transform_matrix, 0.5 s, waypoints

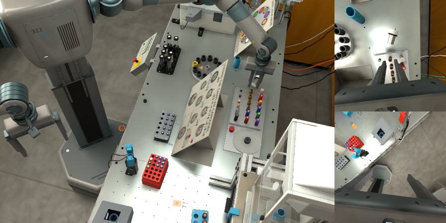R 493 -170 1304, 0 0 -100, 0 -100 0, 128. L 421 800 994, 0 0 -100, 67 74 0, 29. Base. Camera 1128 -26 2254, -50 24 -83, 44 90 0
right matrix: 1.000 0.000 -0.002 0.493 0.000 -1.000 -0.002 -0.170 -0.002 0.002 -1.000 1.304; gripper: 0.128
left matrix: -0.745 0.667 0.002 0.421 0.667 0.745 -0.003 0.800 -0.004 -0.001 -1.000 0.994; gripper: 0.029
base: 0.000 0.000 0.000

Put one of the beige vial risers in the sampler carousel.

right matrix: 1.000 0.000 -0.001 0.493 0.000 -1.000 -0.002 -0.170 -0.001 0.002 -1.000 1.304
left matrix: -0.744 0.668 0.002 0.419 0.668 0.744 -0.003 0.803 -0.003 -0.001 -1.000 0.950
base: 0.000 0.000 -0.001
